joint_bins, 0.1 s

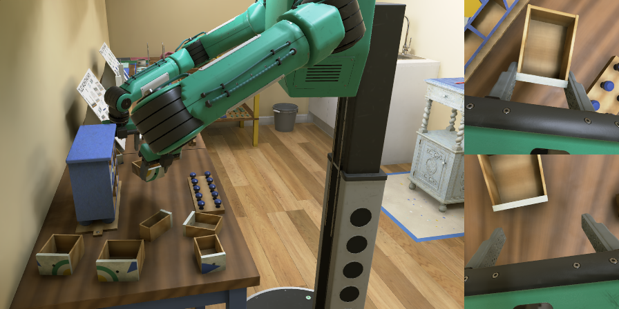R joints 58 37 -83 80 53 -78 -66, 642 -294 73, 10 -23 -97, -91 -41 0, 107. L joints 66 28 -106 108 -143 50 46, 490 -16 110, 29 -40 -87, -81 -59 0, 62. Torso joints 856. Base. Camera 343 1092 625, -7 -92 -39, -100 7 1

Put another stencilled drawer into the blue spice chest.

128 128 128 128 128 128 128 248 127 129 130 134 121 139 144 120 128 128 128 128
